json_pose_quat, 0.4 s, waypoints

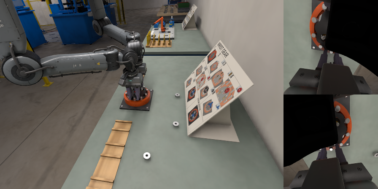R 289 -54 64, 2 -3 -100, 100 1 2, 31. L 288 71 61, 2 1 -100, -100 -1 -2, 24. Base. Camera 467 -615 506, -19 78 -59, 98 18 -7
{"right": {"position": [0.289, -0.054, 0.064], "rotation": [0.017, 0.705, 0.709, -0.004], "gripper": 0.031}, "left": {"position": [0.288, 0.071, 0.061], "rotation": [0.011, -0.710, 0.704, -0.003], "gripper": 0.024}, "base": [0.000, 0.000, 0.000]}

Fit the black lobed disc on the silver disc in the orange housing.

{"right": {"position": [0.290, -0.048, 0.064], "rotation": [0.012, 0.705, 0.710, 0.004], "gripper": 0.030}, "left": {"position": [0.288, 0.066, 0.060], "rotation": [0.005, -0.709, 0.705, -0.011]}}
